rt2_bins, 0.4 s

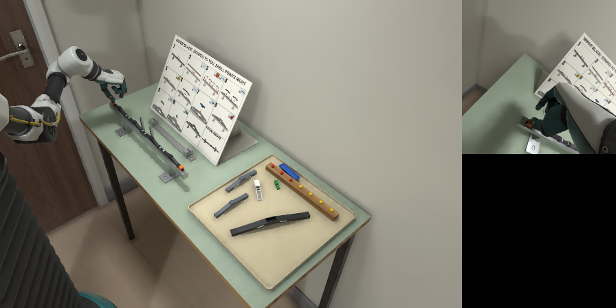R 614 -310 105, 2 -3 -100, 53 -85 3, 7, tips 14 31 124, 16 63 125, 6 43 74, -10 40 66, -21 39 60. Base. Camera -599 -612 916, 73 -7 -68, -10 -100 0

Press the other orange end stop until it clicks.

0 117 109 143 136 131 116 232 128 128 128 128 128 128 128 128 128 128 128 128 128 128 128 128 128 128
